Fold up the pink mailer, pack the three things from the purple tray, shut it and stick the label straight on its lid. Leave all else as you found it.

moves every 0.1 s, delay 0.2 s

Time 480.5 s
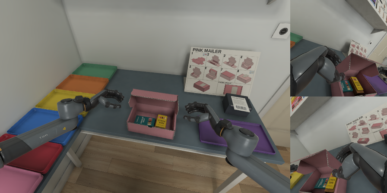C541 R550618357413540530527487595036t517520624i526573624m506573624r485573621e620596239 L470617375591539488482514403035t517479623i526427625m506427625r485427621e390588277 E509541

R505495517502486498500 L507496515503513501500
R502496517502486498500e495493528 L507495515503513501500
R500496516502487498500 L506495515502513501500
R500497514501487498500 L506497514502513501500
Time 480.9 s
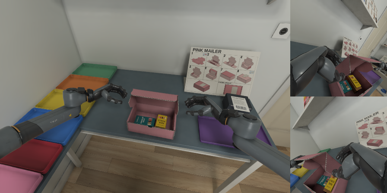C541 R551617364410542512505484598036t517520624i526573624m506573624r485573621e620591251 L473616381587541471462517409035t517479623i526427625m506427625r485427621e398587290 E509541

R499498512501488498500 L506498511502512501500
R497498511502488498500 L505497510502511501500
R494498508502490498500 L506498506502509501500
R491498506501494499500 L509499502502506501500
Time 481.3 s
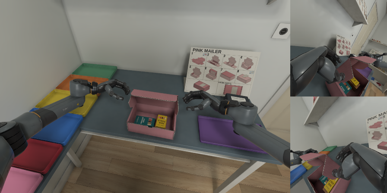C541 R551616368410544495486481597036t517520624i526573624m506573624r485573621e616589263 L475615386579543457445519418035t517479623i526427625m506427625r485427621e411585302 E509541

R486500504500497499500 L513500498
R481500502 L517501494
R484500501 L514501494
L506500497
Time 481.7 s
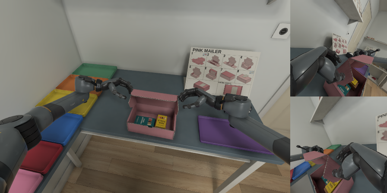C541 R545616370411545490480481596036t517520624i526573624m506573624r485573621e613588268 L480615385576544453441520422035t517479623i526427625m506427625r485427621e414585304 E509541

hold
R500500500
hold
hold
hold
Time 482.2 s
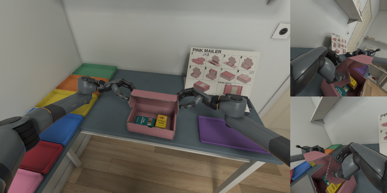C541 R543616370411545490480481596036t517520624i526573624m506573624r485573621e612589269 L482615384577544454441520422035t517479623i526427625m506427625r485427621e414586304 E509541

R500499500
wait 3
R498499499 L503500499
R495499499 L505500499
R494500500 L506500498
R494500501 L506499498
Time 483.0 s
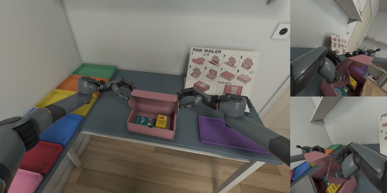C541 R542616370411545490480481596036t517520624i526573624m506573624r485573621e612588269 L483615384577544454441520422035t517479623i526427625m506427625r485427621e414586304 E509541

R493500501 L506499498
R493500501t500501500 L506499498
R493500501 L506500498
R494500500 L506500498
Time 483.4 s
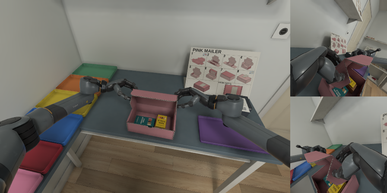C541 R539616371411545490480481596037t517520624i526573624m506573624r485573621e612589269 L485615383577544454441520422036t516480623i526427625m506427625r485427621e414586304 E509541

L504500499
hold
Rt501502499 Lt502499501
hold
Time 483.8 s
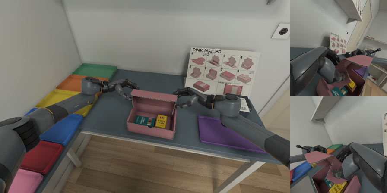C541 R538616371411545490480481596037t516520624i526573624m506573624r485573621e611589270 L487615383577544453441520422036t516480623i526427625m506427625r485427621e414586304 E509541

Rt501502500
R499501498503500500500 L500501497503500500500
R499502495506500499500 L499501494505500499500t501499500
R499502494507501499500 L498502493506500498500
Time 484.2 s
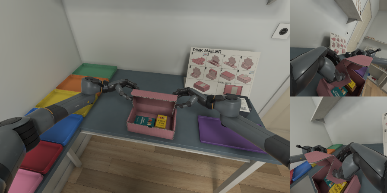C541 R538616370411546491479479596036t517521623i526573624m506573624r485573621e611590269 L487615383576545454441521422036t517480624i526427625m506427625r485427621e413586303 E509541

R499503494506501499500 L498503494507500498500
R498503494506500498500 L499503495507500499500
R498503495507500498500 L499503495506500499500t501500499
R498504494507500499500t500499500 L499504495506500498500t500500499
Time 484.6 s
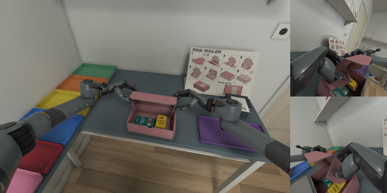C541 R538617368413548496479471593035t517522623i526573624m506573624r485573621e612592266 L486616380577548459441530425036t517479624i526427625m506427625r485427621e411588301 E509541

R498504494506500499500 L499504494506500498500
R498504494506500499500 L500504494506500498500
R498504495507500499500 L499504495507500498500
R498505495507500498500 L500504495507500498500
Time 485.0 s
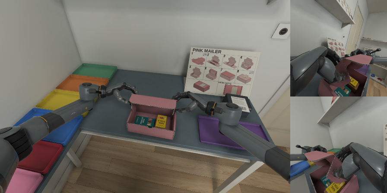C541 R537619366414550501479462590035t517521623i526573624m506573624r485573621e611596262 L485618378579550463442538428036t517480623i526427625m506427625r485427621e409591298 E509541

R498505495506500498500 L500504495506500499500
R498505495506500499500t500499500 L500505496506500499500t499499500
R498505495506500499500t500499501i500499501 L500505496506500498500
R499503497504500499500 L500503497
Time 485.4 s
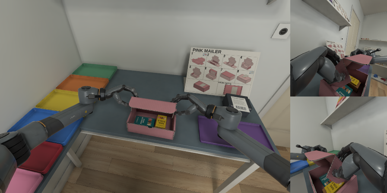C541 R537621364415552506478453586036t517521623i526573624m506573624r485573621e610600259 L485620376579552468443547433036t517480623i526427625m506427625r485427621e408593295 E509541

Lt499499501
Ri500499500
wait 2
R499503498503500500500t500500499i500499499 L500502498503499499500
R499504496505500499500 L499504496506499499500
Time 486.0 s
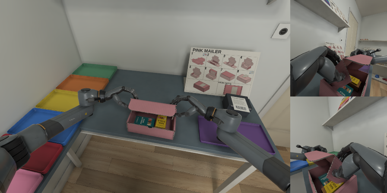C541 R537622363415552508477451584036t517520624i526573625m506573624r485573621e610601258 L485620376580552470443549434036t516480624i526427625m506427625r485427621e408594294 E509541

R499505495506500498500 L499505496507500499500t500498499
R499505496507500498500 L499505496507500498500
R499505496507500499500 L499505496506500498500
R499506496506500499500t501503500r500495500 L499505496506500499500
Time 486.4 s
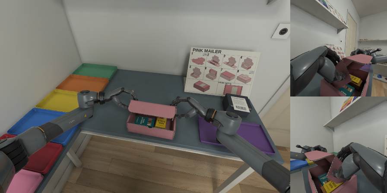C541 R537623362416553512476445580037t516520623i526574625m506573624r485573621e609604256 L484622374581553475444556438036t516479624i526427625m506427625r485427621e407596292 E509541

R499506496506500499500t501507500i500496500m500499500 L500504497506500499500
R499506496506500499500 L500505497506500498500t501500500
R499506497506500499500m500498499 L500506496506500498500
R499506497506500499500t500504499m500497500 L499506496506500499500
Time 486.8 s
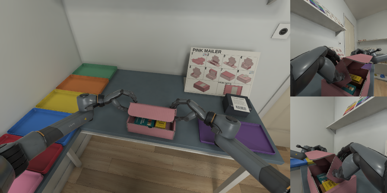C541 R536625360417553517475438574035t517522623i526574625m506573624r485570621e606608253 L484624373582553480446562444036t516479623i526427625m506427625r485427621e407599290 E509541

R499506496506500498500t500502499m500498500 L499506496507500499500
R499506496506500498500t500501499 L500506497507500498500
R499506497506500499500i500498500m500499500 L500506497506500498500
R499506497506500499500t501500500 L500505497505500499500
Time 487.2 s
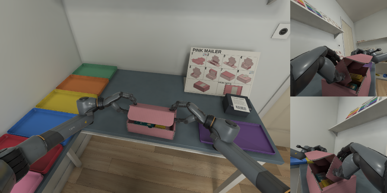C541 R536628359418553522473431568033t516523623i526573625m506572624r485569621e604611250 L483627371583553485447569450036t517480623i526427625m506427625r485427621e408601288 E509541

R500504498 L500503498503500499500
Rt501500501 Lt500499500
R500501500500500500500
Rt501500500i500499499
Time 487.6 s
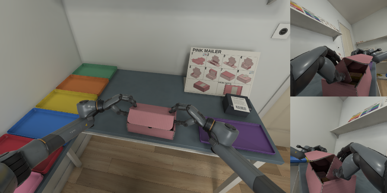C541 R536629358419553526473427563034t516522623i526573625m506572625r485569621e602613249 L483628370584553488448573455036t517480623i526427625m506427625r485427621e409603287 E509541

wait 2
R501500500i500499500 L499500500
R502500500 L497500501
R503500500 L496500501
R504500499 L496499501
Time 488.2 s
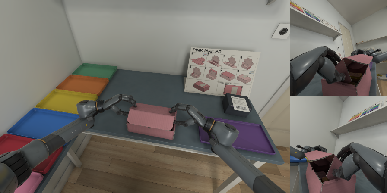C541 R536630358419553526472427563034t517522623i526573624m506572625r485569621e603613249 L483628370584553488448573455036t517480623i526427625m506427625r485427621e409603287 E509541

R504500499 L496500501
R503499499 L496500501
hold
Rt500498500m500501500r500505500 Lt500501500
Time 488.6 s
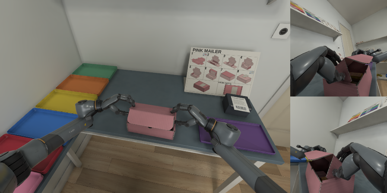C541 R538630358419553526472427563034t517522623i526573625m506572625r485569621e603612249 L481628371584552488448573455035t517479623i526427625m506427625r485427621e408602287 E509541

R500500500
hold
R501499500t500497500i500502500m500503500r500504500
R506495498498503498500t500493500i501508500m500507500r499507500
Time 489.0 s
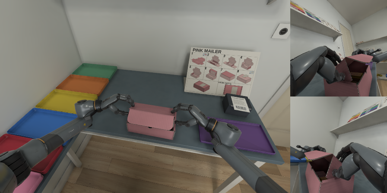C541 R538629358419553526473427563036t517521623i526573625m506573625r485573621e603612249 L481628371584552488448573455036t517480623i526427625m506427625r485427621e408602287 E509541

R511491497496505496500i501508500
R510489497496506494500i500505500
R505488498496507494500i500501500
R499488497495508494500i500499500
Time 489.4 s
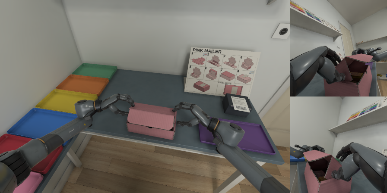C541 R541627357423557528473431567049t517515623i527580625m506579625r485579621e608608246 L481628371584552488449573455036t517480623i526427625m506427625r485427621e408602287 E509541

R496488496495508494500
R495488496495508494500
R495489495494508493500
R494489494494508493500 Li500501500
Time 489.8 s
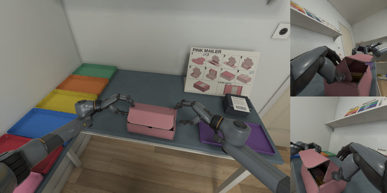C541 R541622356432566532475439575050t517514623i527580625m506580625r484580621e616600244 L481628371584552488449573455037t517480623i526427625m506427625r485427621e408602287 E509541

R493490494494508493500
R491491495494509493500
R491491497494509493500
R490491498494509492500e504437531
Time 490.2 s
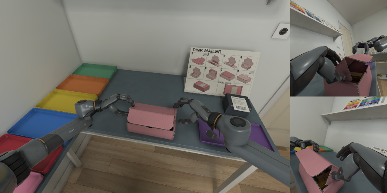C541 R538618354444576533479448583050t517513623i527580625m506580625r484580621e625580250 L481628371584552488449573455037t517480623i526427625m506427625r485427621e408602287 E509541

R489491498493510492500e497445530 Li500502500
R487492499493511492500e492460528
R483495498493510491500
R481496499493509491500
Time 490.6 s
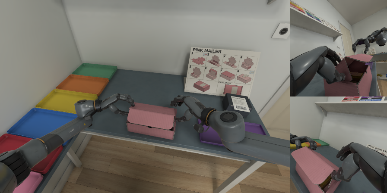C541 R534615353457584533488459590050t517513623i527580625m506580625r484580621e624558263 L481628371584552488449573455036t517480623i526427625m506427625r485427621e408603287 E509541

R480496500493509491500
R480498501493509491500
R481500501493509492500
R481501502494509492500e473491531
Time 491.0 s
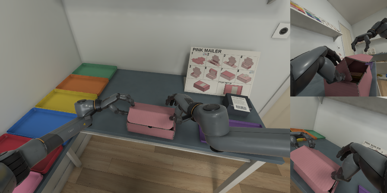C541 R527613353473592529497469595050t517513623i527580625m506580625r484580621e617551275 L481628371584552488448573455036t517480623i526427625m506427625r485427621e408602287 E509541

R481501503494509492500e471491530
R480501503494509493500e469493528
R481501503494508493500
R481501503495508493500
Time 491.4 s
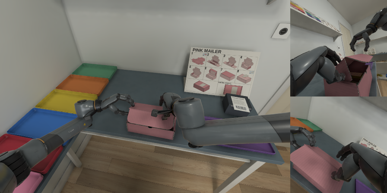C541 R519614354488597522508479597050t517513623i527580625m506580625r484580621e604547288 L481628371584552488449573455036t517480623i526427625m506427625r485427621e408602287 E509541

R482502502495507493500
R483505499496506495500
R484508498498504497500 Li500502499
R489511498499503498500
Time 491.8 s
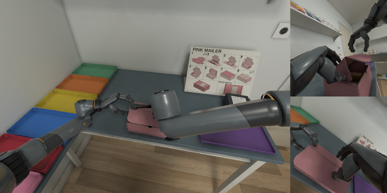C541 R512614354500599515517485597050t517513623i527580625m506580625r484580621e592547297 L481627371584552488448573455036t517480623i526427625m506427625r485427621e408602287 E509541

R494513499500502498500
R497509500
Li500503500
hold
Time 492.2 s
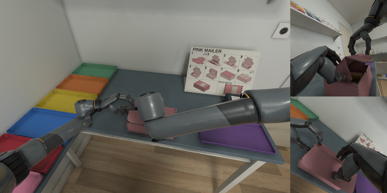C541 R507619353504599513521486597050t517513623i527580625m506580625r484580621e586550300 L481627371584552488448573455036t517480623i526427624m506427625r485427621e408602287 E509541

hold
R500501500499500500500 L492496503499499501500t500506500i500496500m500494500r499494500
R500502501 L484492506497498502500t500512500i501488500m500488500r499488500
L484490507496497502500t500516500i502481500m500484500r499485501
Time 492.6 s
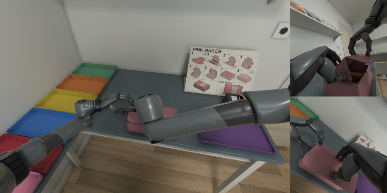C541 R507620354504599513521486597050t517513623i527580625m506580625r484580621e586550300 L479627371584553488448572454038t517481623i526427625m506426625r485426621e407601287 E509541

L489492506495496502500t500518500i502481500m500482500r499484500
R500501499 L494494507493494503500t500518500i502482500m500482500r498482500
L497496510492493503500t500516499m500484500r499484500
L499496513492493504500r499489500
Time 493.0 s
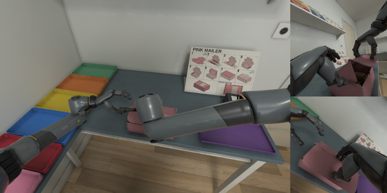C541 R507620354504599513521487597050t517513623i527580625m506581625r484580621e586550300 L474623374583555489449566445081t517501624i528404625m506405625r483406621e403598286 E509541

L502496516491493504500i500496499
L504497518491493504500
L505497520491493504500
L507498520490492505500
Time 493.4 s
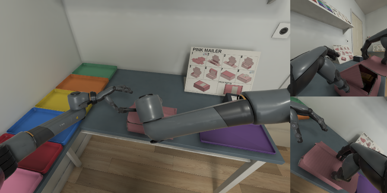C541 R507620354504599513521487597050t517513623i527580625m506581625r484580621e586550300 L475622381581558490452555431096t517511622i529396624m506395625r482395621e403594289 E509541

Rm500498499 L508498520490492505500
L510500520491492505500
L512502521491492505500
Rm500498500 L514505522490492505500
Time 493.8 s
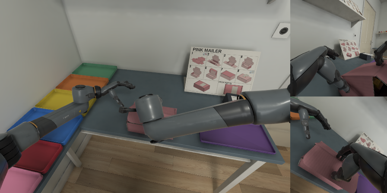C541 R507620354504599513521487597050t517513623i527580625m506581624r484580621e586550300 L478621390577562490457540419096t517511622i529395624m506395625r482395621e405590295 E509541

L515506522490492505500
L515507521490491505500
L517508519490491505500
L517509518491492504500
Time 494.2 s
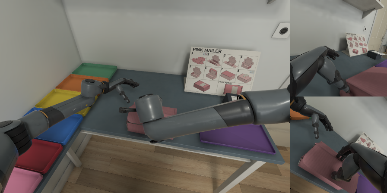C541 R507620354504599513521487597050t517513623i527580625m506580624r484580621e586550300 L485624400574566489466523409096t517511622i529395624m506395625r482395621e412585303 E509541

L517509516492493504500
Ri500499500 L519510513494495504500
L522511511496496503500
L525514509496496502500
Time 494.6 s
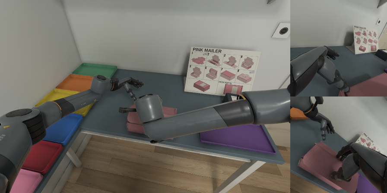C541 R507620354504599513521487597050t517513623i527580625m506580624r484580621e586550300 L492629407572569488474509404096t517511622i529395624m506395625r482395621e421582310 E509541

L525514506496496502500
Rm500498500 L525514502496497502500
Rm500498501 L523513500497497502500
L520513496498497502500
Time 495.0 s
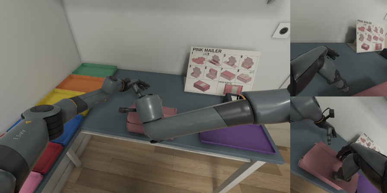C541 R507620354504599513521487597050t517513623i527580625m506580624r484580621e586550300 L503635410570570486479502402096t517511622i529395624m506395625r482395621e433583313 E509541

L517511493
L515511491
Ri500501500 L513510491
L508506494
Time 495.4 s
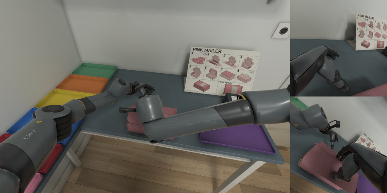C541 R507620354504599513521487597050t517513623i527579625m506580625r484580621e586550300 L512641407570571487482500402096t517511622i529395624m506395625r482395621e436584314 E509541

Rm500499499
L500500500499500500500
hold
hold
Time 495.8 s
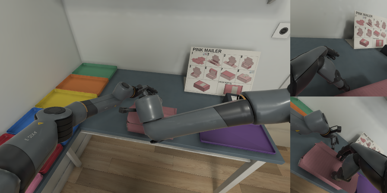C541 R507620354504599513521487597050t517513623i527580625m506580625r484580621e586550300 L513642406570571487482500402096t517511622i529395624m506395625r482395621e437585313 E509541

R499500500505500499500 L500499499
R499500500509500498500e496500502 L500499498
R499502500509500498500e496502502
R499503501508500499500m500501500e496502502 L499500499
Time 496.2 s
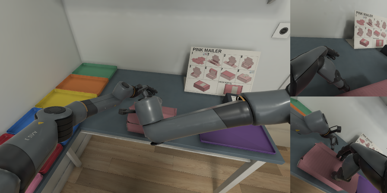C541 R507621354505598519520480596050t517513623i527580625m506579624r484580621e585551300 L513642406570571486482499402096t517511622i529395624m506395625r482395621e437585313 E509541

R500504501508500499500
R500504501508500498500t500500501 L500500499
R499504500507500498500t500501501
R498503500507500499500
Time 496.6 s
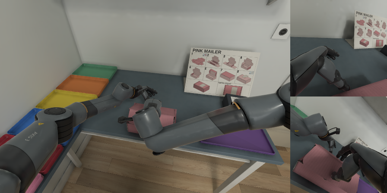C541 R507623355507595531520468593050t517513623i527580625m506580624r484580621e583553301 L513643406570571487482499402096t517510623i529395624m506395625r482395621e437586313 E509541

R499503500507500499500
R499503501506500498500 Lt500502499
R499503502505500499500
R500504503505500499500 Lt500503499
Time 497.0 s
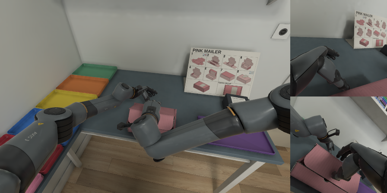C541 R506624355509591540519459589050t516513624i527580625m506580624r484580621e581555302 L513643405570571486482499402096t517510623i529395624m506395625r482395621e436586313 E509541

R500504503505500499500
R500504503504500499500t501501499
R500503502 Lt500503499
Lt500504499
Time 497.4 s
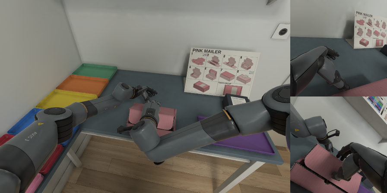C541 R506625357511588546518452586050t516513624i527580625m506580624r484580621e580557302 L513643405570571487482499402096t517510623i529395624m506395625r482395621e436586313 E509541

hold
Lt500504498
Rt502501500
R500502502501500500500
R500504503502500500500t502501501 Lt500503499
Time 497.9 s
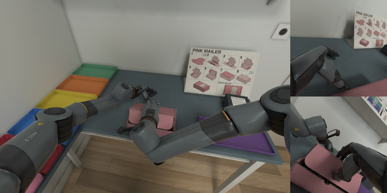C541 R507625357511588547518452586050t516513623i527580625m506580624r484580621e580557302 L513643406570571487482499402096t517510622i529395624m506395625r482395621e436586313 E509541

R501504504 Lt500502499
R501504504501500500500 Lt500501500
R501505504 Lt501500500
R501505504t502501500 Lt501500500
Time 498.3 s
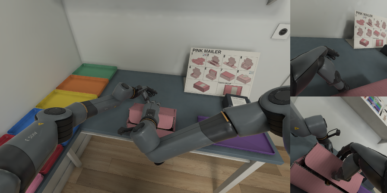C541 R507627358511587548518451585050t517513624i527580625m506580624r484580621e579558302 L513643406570571486482499402096t517510622i529395624m506395625r482395621e437586313 E509541

R501505504e497500501 Lt501499500
R501506503e497500501 Lt501499500
R500506502501500500500 Lt500499500
R500506501502500499500t501502500 Lt500498500
